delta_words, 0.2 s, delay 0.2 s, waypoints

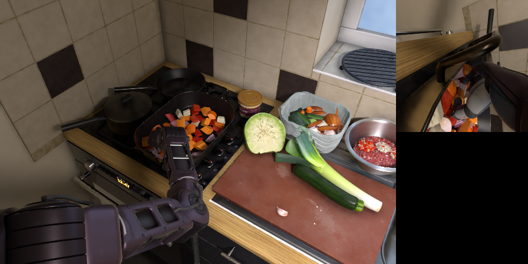R -141 774 755, 25 84 48, -89 1 45, 19, tips 14 17 90, 14 61 91, 5 36 61, -8 34 55, -18 33 49. Camera 1741, -3 68 73, 100 4 0

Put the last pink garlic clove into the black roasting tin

R right 15 up 27 near 11 open 1t500499500i500501500m500500501r500500499l500500500
